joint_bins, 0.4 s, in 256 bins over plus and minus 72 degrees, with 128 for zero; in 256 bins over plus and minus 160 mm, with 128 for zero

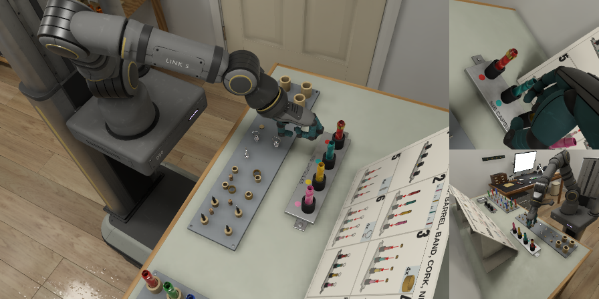R joints 63 26 78 109 -35 31 11, 519 66 946, 0 -1 -100, 94 33 0, 14, tips 14 20 90, 14 58 91, 5 36 62. Torso joints 470. Base. Camera 731 -416 1636, -39 45 -80, 84 53 -12

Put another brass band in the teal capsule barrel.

161 150 144 144 126 130 93 45 128 128 128 128 128 128 128 128 128 128 128 128 128
